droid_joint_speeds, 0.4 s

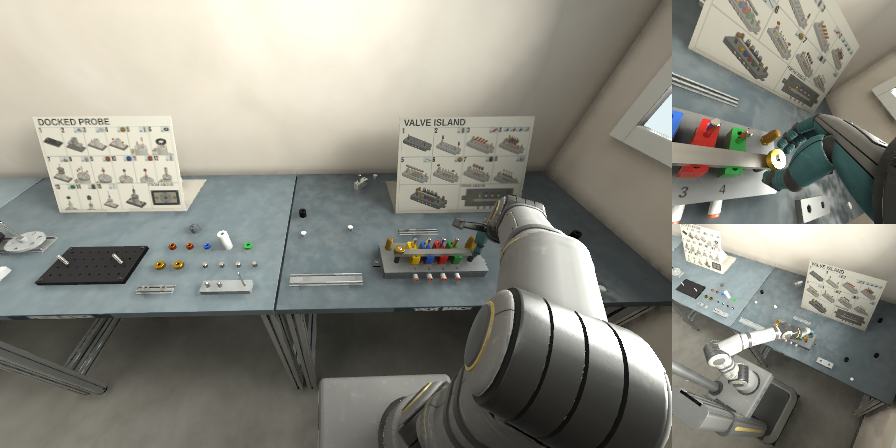R joints 56 -7 23 119 1 30 3, 414 -213 83, 0 -1 -100, 81 -58 1, 35, tips 13 15 105, 18 62 105, 4 63 105. Torso joints 425. Base. Camera 21 156 552, 72 -2 -69, -3 -100 0

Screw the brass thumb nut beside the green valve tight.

[-0.01, 0.01, -0.01, 0.00, -0.01, -0.01, 0.01, 0.64, 0.001, 0.014, 0.001, -0.001, -0.008, 0.000, 0.000, -0.006, 0.000, 0.000, 0.000, 0.000, 0.000]
